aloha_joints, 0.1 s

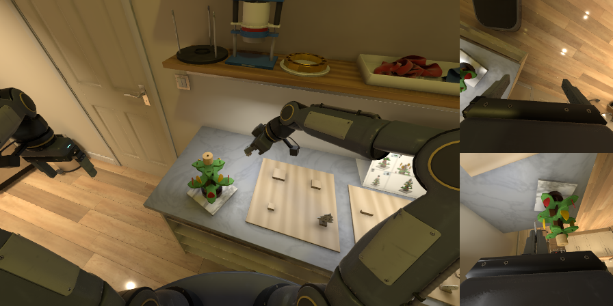R joints 0 22 14 95 2 45 -53, 523 -83 1131, 29 50 -82, -87 50 -1, 2. L joints 4 11 -25 78 -13 82 -28, 400 463 1163, 0 0 -100, 0 100 0, 110. Torso joints 570. Base. Camera 53 -2 1586, 70 -2 -71, -3 -100 0
[0.067, 0.193, -0.444, 1.369, -0.227, 1.430, -0.484, 1.00, 0.008, 0.380, 0.250, 1.652, 0.041, 0.788, -0.918, 0.02, 0.570, 0.000, 0.000, 0.000]

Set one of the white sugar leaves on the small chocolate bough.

[0.067, 0.193, -0.444, 1.369, -0.227, 1.430, -0.484, 1.00, -0.022, 0.456, 0.295, 1.553, 0.034, 0.878, -0.984, 0.04, 0.570, 0.000, 0.000, 0.000]
